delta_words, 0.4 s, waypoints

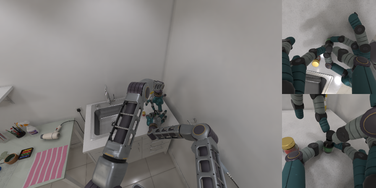R 160 1021 833, 17 34 92, 98 -13 -13, 31, tips 0 -32 231, 37 125 232, 0 27 233, -37 125 232. L 161 958 842, -2 100 3, 53 3 -85, 22, tips 0 27 231, 37 -125 232, 0 -24 234, -37 -124 232. Camera 1057, 0 65 76, 100 0 0

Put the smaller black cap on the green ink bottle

R right 0 close 15t500523491i500499500m500466486r500499500 L left 1 down 1 close 15t500494498i500500500m500509497r500499500
